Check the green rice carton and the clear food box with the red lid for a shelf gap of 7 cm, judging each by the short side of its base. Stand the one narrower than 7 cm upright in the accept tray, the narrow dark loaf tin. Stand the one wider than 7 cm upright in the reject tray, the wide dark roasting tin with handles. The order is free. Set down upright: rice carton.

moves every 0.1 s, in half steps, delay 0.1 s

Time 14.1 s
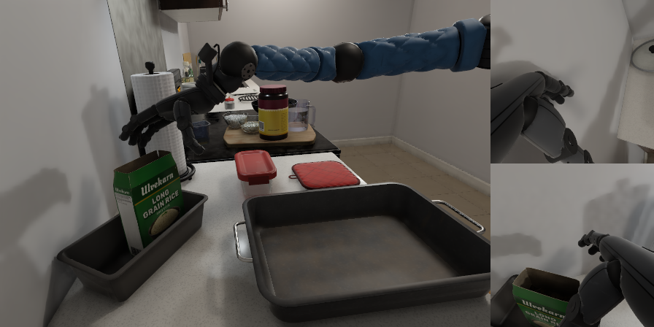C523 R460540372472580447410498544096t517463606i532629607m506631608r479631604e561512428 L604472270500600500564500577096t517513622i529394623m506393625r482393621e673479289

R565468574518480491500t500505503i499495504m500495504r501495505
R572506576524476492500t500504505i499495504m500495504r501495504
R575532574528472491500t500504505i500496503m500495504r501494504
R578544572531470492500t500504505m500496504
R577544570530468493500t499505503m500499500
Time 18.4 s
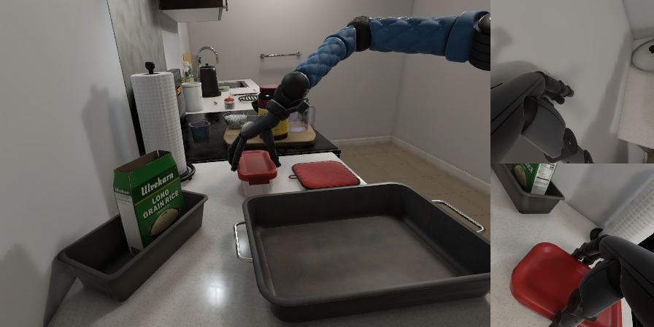C523 R505572418498600491400497491096t517492623i529606623m506604625r482604620e586496472 L604471270500600500564500577096t517513622i529394623m506393625r482393621e673479289

Ri498477505m500485501r501491502
Ri499478505
Rt500537502
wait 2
R504494502
R504486502
R503472500
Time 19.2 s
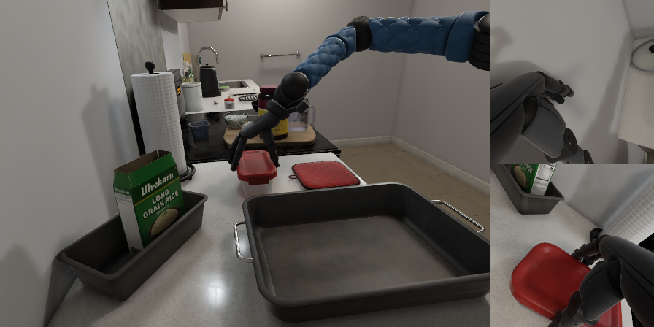C523 R504572418497600491400496491096t517492623i529606624m506603625r482603621e586496472 L604472270500600500564500577096t517513622i529394623m506393625r482393621e673479289

R503460500
R504460499
R504468499
R503480500
R503490500
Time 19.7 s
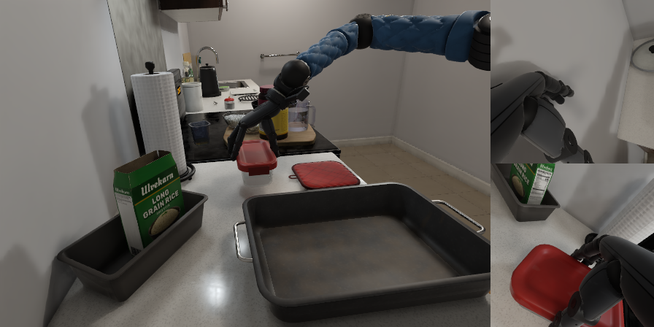C523 R505564418497600491400497491095t516492623i529605624m506603625r482603621e588494474 L604471270500600500564500577096t517513622i529394623m506393625r482393621e673479289

R503494500
hold
hold
R507480492
R511462482
R521450462
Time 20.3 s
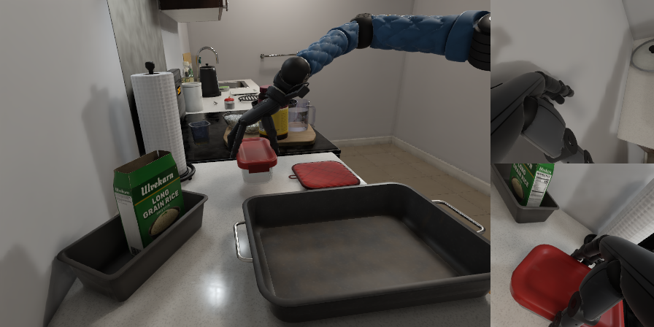C523 R505562418497600491400497491095t516492623i529605624m506603625r482603621e589494474 L604472270501600500564500577096t517513622i529394623m506393625r482393621e673479289

R532444442e491510494
R540450423498500501500t502537502i499478504r500492502e484514489
R545460412e473514477
R550474406e463522470
R551480405497500500500i499480504r500493501
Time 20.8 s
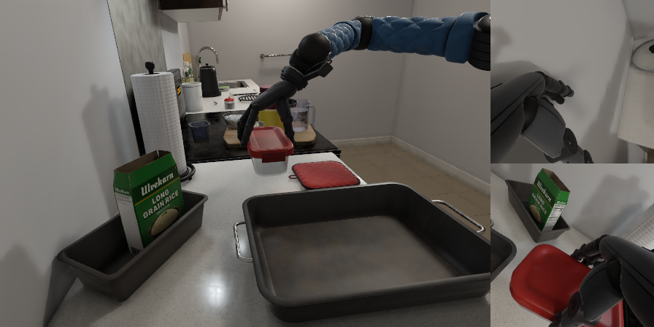C523 R513550401497599491400496492095t516492623i529604624m506603625r482603621e586496472 L604472270501600500564500577096t517513622i529394623m506393625r482393621e673479289

R550486403
R551494405497500500500
R550494403
R550496403498500501500
R550498403
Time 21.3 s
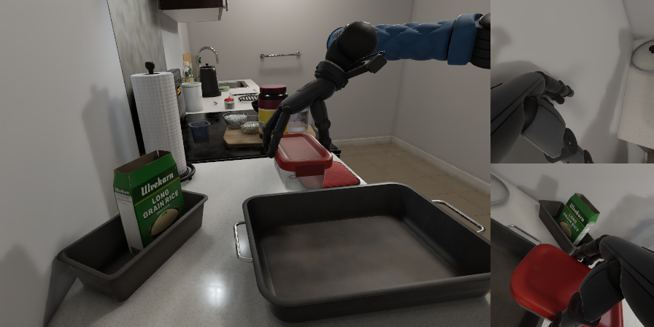C523 R526548374497599489400496492095t516492623i529604624m506603625r482603621e574503459 L604472270500600500564500577096t517513622i529394623m506393625r482393621e673479289

R551502405497500500500
R549518409497498500500
R544538418498498501500
R532562439498500501500
R520576463
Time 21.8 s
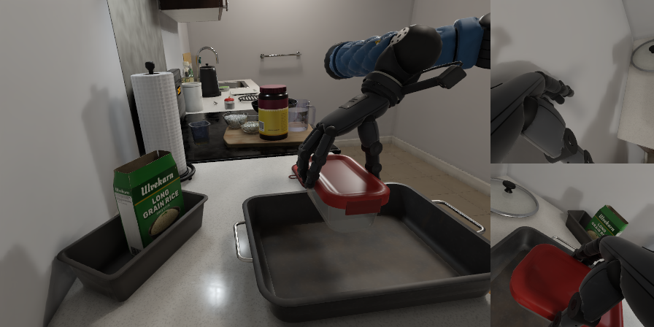C523 R539553349496599487400495492095t516492623i529604624m506603625r482603621e564513437 L604472270500600500564500577096t517513622i529394623m506393625r482393621e673479289

R513568483
R506550495
R503534500
R504522502
R504508502
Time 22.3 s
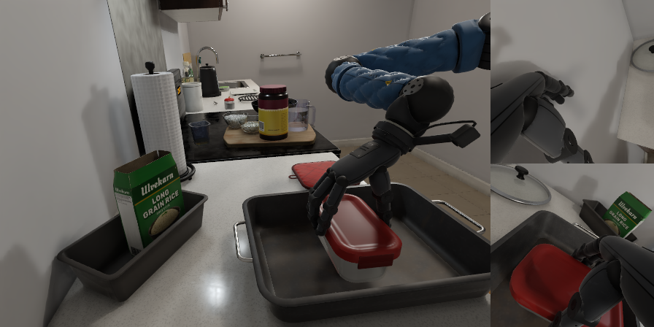C523 R542569344496599486400495492095t517493623i529604624m506603625r482603621e564520432 L604471270500600500564500577096t517513622i529394623m506393625r482393621e673479289

R503500500
hold
Rt503536502i499479504r500492502
Rt502527503i499484503m500490500r500494501
Rt500509502i500495501m500497500r500498500
Rt499500500i500501500m500501500r500501500
Rt499499500i500502500m500501500r500502500
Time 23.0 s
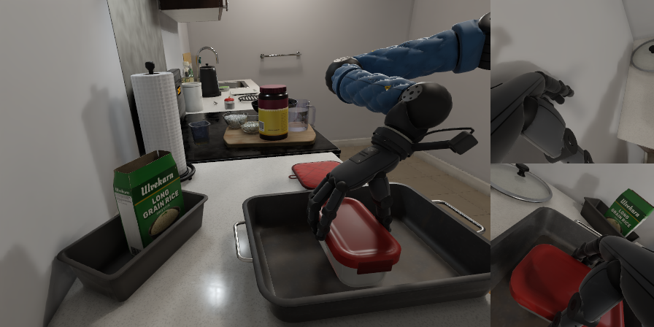C523 R542571344496599486400495492096t517491623i529605624m506603625r482603621e564520432 L604472270500600500564500577096t517513622i529394623m506393625r482393621e673479289

Rt500499500i500502500m500502501r500502500
Rt500499500i500501500m500502500r500502500
Rt500496499i500504498m500506498r500505499
Rt500489494i501509494m500511494r499510495
Rt500484492i501513491m500512493r499509495
Rt500490495i501510493m500508495r499508495
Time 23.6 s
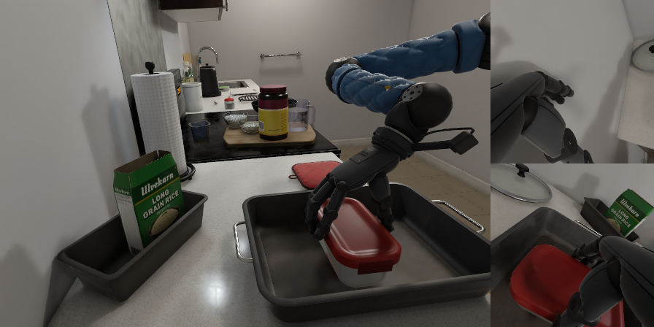C523 R542571344496599486400495492096t517485621i529610622m506610623r482610619e564521432 L604472270500600500564500577096t517513622i529394623m506393625r482393621e673479289

Ri500503497
Ri500499501
R503494500
R503480500t500501500i500499501e496488498
R504462502
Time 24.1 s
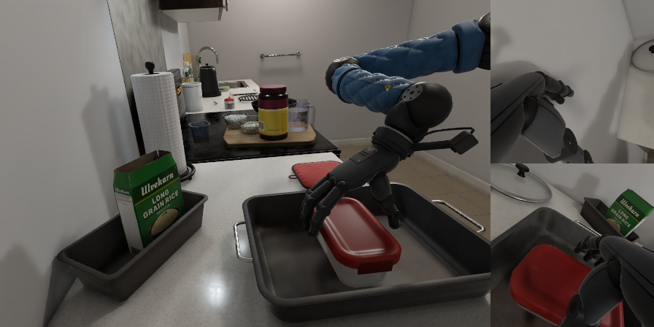C523 R542570344496599486400495492096t517475616i530618616m506618618r481618614e564520432 L604472270500600500564500577096t517513622i529394623m506393625r482393621e673479289

R505440504
R504420505
R504412505
R505412504
R504428502
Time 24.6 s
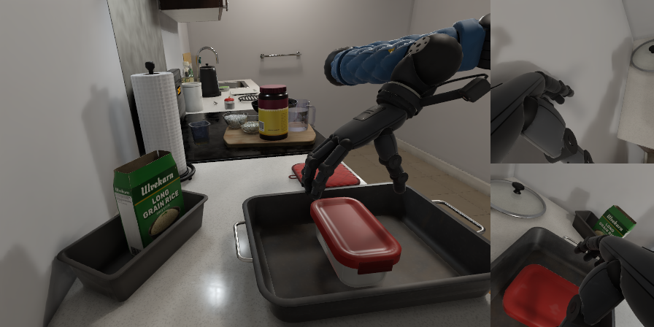C523 R542552345496599486400495492096t517477617i530617617m506618618r481618614e563515432 L604471270500600500564500577096t517513622i529394623m506393625r482393621e673479289

R504448502
R504472502
R503488500498500501500
hold
hold
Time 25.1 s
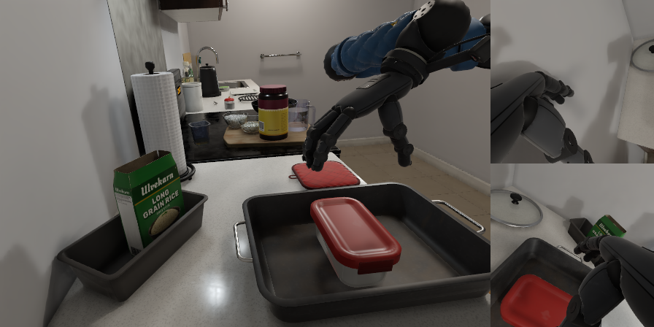C523 R542543345496599486400495492096t517477617i530617617m506618618r481618614e562512432 L604472270500600500564500577096t517513622i529394623m506393625r482393621e673479289

hold
hold
hold
hold
hold
